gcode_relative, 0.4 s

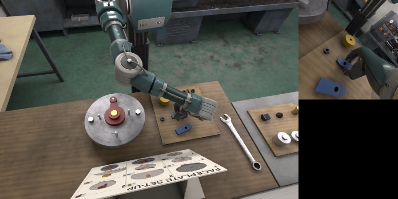R 483 58 14, 0 0 -100, -100 -7 0, 23, tips 16 29 123, 23 68 125, 6 67 124, -10 40 60, -21 40 54. Base. Camera 840 -230 734, -55 19 -82, 30 95 2

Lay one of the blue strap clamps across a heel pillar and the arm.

G91 G1 X0.1 Y-0.9 Z14.1 A0.0 B0.0 C0.0 S8.5
M100 (thumb) -0.7 1.5 0.0
M100 (ring) 0.1 0.9 -1.6
M100 (little) 0.0 0.2 -1.3
